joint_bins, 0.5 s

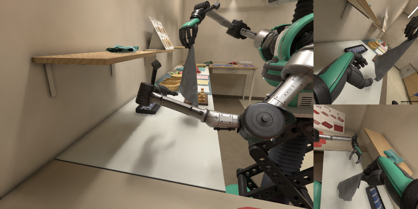R joints 119 45 -89 101 118 -62 4, 454 -23 402, -10 15 -98, 54 84 7, 0, tips 14 41 125, 20 50 126, 4 48 125, -12 47 122, -28 49 109. L joints 37 35 -14 76 113 -86 3, 494 169 210, -53 -79 -31, -83 56 0, 47, tips 15 -16 125, 21 -78 125, 4 -78 125, -13 -78 121, -27 -80 109. Torso joints 280. Base. Camera 288 868 406, 34 -88 -33, -93 -36 0

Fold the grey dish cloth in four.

112 116 142 102 156 103 65 2 128 128 128 128 128 128 128 128 128 128 128 128 128 128 128 128 128 128 128 128 128 128 125 128 128 128 128 128 128 128 128 128 128 128 128 128 128 128 128 128 128 128
